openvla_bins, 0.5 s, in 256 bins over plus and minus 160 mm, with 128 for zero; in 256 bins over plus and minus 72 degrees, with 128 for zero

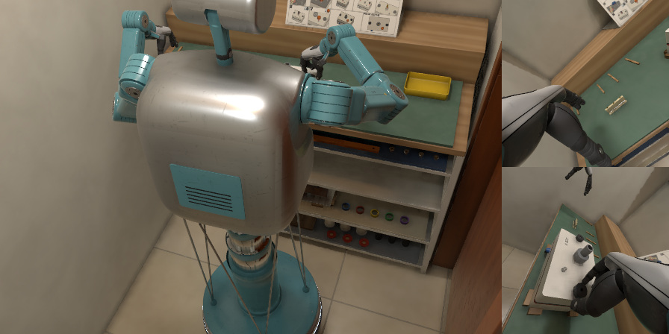R 209 -314 1658, 9 66 74, -67 -51 54, 21, tips 15 22 125, 15 72 125, 6 44 74. L -298 -408 1734, 10 66 74, -32 73 -60, 96, tips 15 12 123, 21 -106 124, 4 -106 125. Base. Camera 1984, -10 -66 -74

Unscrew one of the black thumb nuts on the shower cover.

127 128 128 131 149 151 57 128 128 128 128 128 128 128 128 128 128 128 128 128 128 128 255 128 128 128 128 128 128 128 128 128 128 128 128
